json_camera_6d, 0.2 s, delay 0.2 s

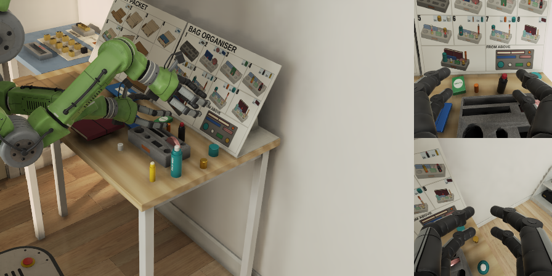R -19 -90 1365, 77 43 47, 21 53 -82, 23, tips 18 -20 146, 18 19 147, -18 20 146, -18 -20 146. L -157 -82 1574, 73 1 68, 60 46 -66, 98, tips 18 57 147, 18 -57 147, -18 -57 146, -18 57 146. Base. Camera 878, 6 -85 -53
{"right": {"position": [-0.019, -0.090, 1.365], "rotation": [0.603, -0.731, -0.320, 0.206, 0.530, -0.822], "gripper": 0.023, "thumb": [0.018, -0.020, 0.146], "index": [0.018, 0.019, 0.147], "middle": [-0.018, 0.020, 0.146], "ring": [-0.018, -0.020, 0.146]}, "left": {"position": [-0.157, -0.082, 1.574], "rotation": [0.317, -0.890, -0.327, 0.602, 0.455, -0.656], "gripper": 0.098, "thumb": [0.018, 0.057, 0.147], "index": [0.018, -0.057, 0.147], "middle": [-0.018, -0.057, 0.146], "ring": [-0.018, 0.057, 0.146]}, "base": [0.000, 0.000, 0.000]}

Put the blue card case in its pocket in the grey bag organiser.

{"right": {"position": [-0.019, -0.089, 1.364], "rotation": [0.603, -0.731, -0.320, 0.205, 0.530, -0.823], "gripper": 0.023, "thumb": [0.018, -0.019, 0.147], "index": [0.018, 0.019, 0.147], "middle": [-0.018, 0.020, 0.146], "ring": [-0.018, -0.020, 0.146]}, "left": {"position": [-0.183, -0.101, 1.616], "rotation": [0.530, -0.841, -0.105, 0.592, 0.456, -0.664], "gripper": 0.099, "thumb": [0.018, 0.058, 0.147], "index": [0.018, -0.057, 0.147], "middle": [-0.018, -0.057, 0.146], "ring": [-0.018, 0.057, 0.146]}, "base": [0.000, 0.000, 0.000]}
